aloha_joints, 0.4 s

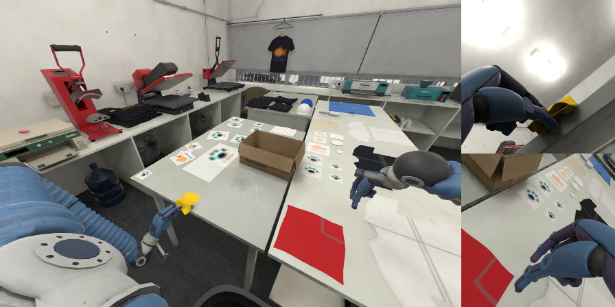R joints 86 54 -84 125 -119 76 -109, 619 -159 202, -9 9 -99, 99 9 -8, 17, tips 17 18 145, 15 67 142, 6 33 80, -9 31 70. L joints 36 85 -110 118 -99 -102 147, 379 507 7, 99 -5 -11, -11 0 -99, 0, tips 16 -29 145, 15 -44 144, 6 -36 76, -9 -34 60. Torso joints 420. Camera 77 46 648, 73 41 -54, 49 -87 -1
[0.622, 1.477, -1.911, 2.059, -1.727, -1.784, 2.563, 0.00, 0.016, -0.029, 0.145, 0.015, -0.044, 0.144, 0.006, -0.036, 0.076, -0.009, -0.034, 0.060, 1.499, 0.936, -1.469, 2.182, -2.082, 1.331, -1.906, 0.14, 0.017, 0.018, 0.145, 0.015, 0.067, 0.142, 0.006, 0.033, 0.080, -0.009, 0.031, 0.070, 0.420]

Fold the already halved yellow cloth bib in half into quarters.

[0.634, 1.635, -1.890, 2.230, -1.614, -1.532, 2.555, 0.00, 0.017, -0.062, 0.139, 0.022, -0.012, 0.123, 0.007, -0.036, 0.072, -0.009, -0.036, 0.058, 1.499, 0.937, -1.469, 2.182, -2.082, 1.330, -1.906, 0.16, 0.015, 0.016, 0.144, 0.015, 0.067, 0.143, 0.007, 0.035, 0.081, -0.009, 0.031, 0.071, 0.420]
